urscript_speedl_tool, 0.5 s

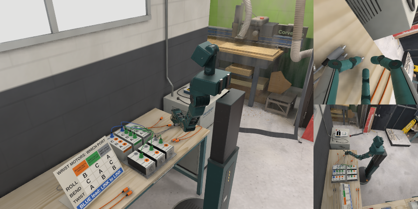R 209 1218 1861, 54 72 45, 83 -34 -44, 29, tips 0 -22 152, 20 11 152, -20 11 153. Base. Camera 1252, -1 48 88, 100 2 0

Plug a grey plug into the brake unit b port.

speedl(in_tool([-0.011, 0.020, 0.001, 0.00, 0.00, 0.00]), a=5)
rq_move(204)
set_thumb([0.000, -0.001, 0.002])
set_index([0.000, 0.000, 0.000])
set_middle([0.000, 0.000, 0.000])
set_base([0.000, 0.000, 0.000])
